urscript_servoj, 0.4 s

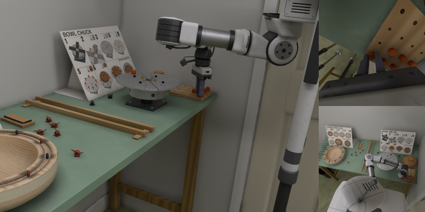R joints -29 95 100 126 -89 -78 39, 559 -212 36, -2 -1 -100, 70 -72 -1, 18. Torso joints 666. Base. Camera 92 1239 468, 39 -86 -32, -90 -44 8
servoj([-0.5111, 1.6503, 1.7492, 2.2026, -1.5507, -1.3664, 0.6857])
rq_move(214)
set_torso([0.666])
set_base([0.000, 0.000, 0.0000])

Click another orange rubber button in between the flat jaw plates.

servoj([-0.5372, 1.7124, 1.6383, 2.2083, -1.6666, -1.4195, 0.7117])
rq_move(255)
set_torso([0.668])
